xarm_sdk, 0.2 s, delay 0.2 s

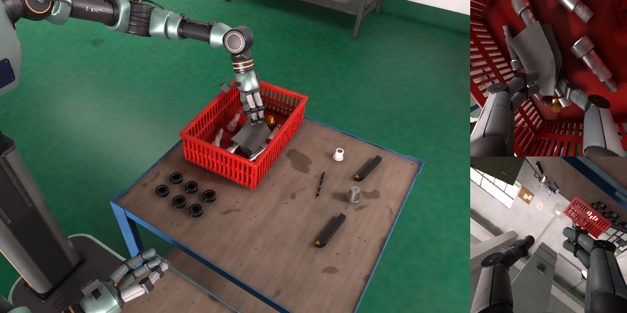R 634 -8 1108, 24 97 0, -76 19 -62, 45, tips 0 -31 146, 12 30 147, -12 31 147. L 516 543 1023, 38 -23 -90, -76 48 -44, 29, tips 0 23 146, 12 -23 147, -12 -22 147. Camera 964 -227 1788, -38 57 -72, 83 55 0
right.set_servo_cartesian([633.7, -7.8, 1108.1, -89.8, 51.8, -14.0])
right.set_gripper_position(301)
right.move_thumb(0.0, -31.3, 145.6)
right.move_index(11.5, 30.1, 147.0)
right.move_middle(-11.5, 30.7, 146.9)
left.set_servo_cartesian([515.7, 542.9, 1023.4, -153.7, 0.1, -122.2])
left.set_gripper_position(192)
left.move_thumb(0.0, 23.4, 145.5)
left.move_index(11.5, -22.6, 146.7)
left.move_middle(-11.5, -21.7, 146.9)

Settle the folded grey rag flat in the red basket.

right.set_servo_cartesian([633.6, -7.8, 1108.2, -89.8, 51.8, -13.9])
right.set_gripper_position(304)
right.move_thumb(0.0, -31.8, 145.4)
right.move_index(11.5, 30.7, 146.8)
right.move_middle(-11.5, 30.4, 146.9)
left.set_servo_cartesian([510.6, 546.8, 1021.5, -153.7, 0.1, -122.2])
left.set_gripper_position(89)
left.move_thumb(0.0, 15.5, 145.5)
left.move_index(11.5, -14.8, 146.7)
left.move_middle(-11.5, -12.3, 146.9)
